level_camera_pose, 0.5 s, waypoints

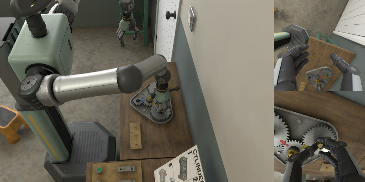R 119 1033 713, 3 100 -7, 40 -7 -92, 13, tips 0 -13 143, 23 2 141, 0 17 147, -23 3 142. L -59 901 1116, 0 100 0, 94 0 34, 60, tips 0 40 145, 23 -38 147, 0 -38 147, -23 -38 147. Base. Camera 1093, -1 78 62, 100 1 0
R530758428503600493540493408013t500500500i500500500m500500500r500500500 L485725529500600500594500534060t500500500i500500500m500500500r500500500 B500500500

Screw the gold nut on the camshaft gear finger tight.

R530759428496600494447492416000t500518491i500499500m500481493r500499500 L485725529500600500594500535059
